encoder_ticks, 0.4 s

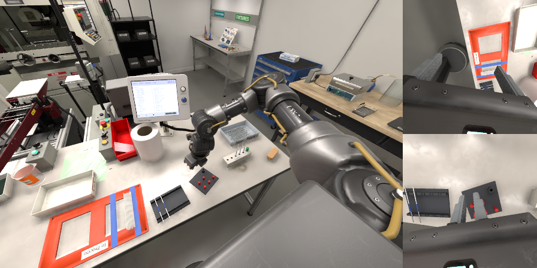R joints 89 36 -114 115 -60 -23 -30, 498 -227 119, 25 7 -97, 24 -97 -1, 16. L joints 140 55 -135 123 -75 22 -150, 421 402 348, 0 -1 -100, 87 -50 1, 110. Torso joints 919. Base. Camera 122 -42 720, 62 -37 -69, -51 -86 0
3061,2461,754,3351,1365,1782,1709,16,3645,2673,517,3444,1199,2296,342,110,919,0,0,2048

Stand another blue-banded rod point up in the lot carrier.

3027,2162,778,3048,1249,2118,1849,16,3640,2675,516,3444,1202,2291,341,110,923,0,0,2048
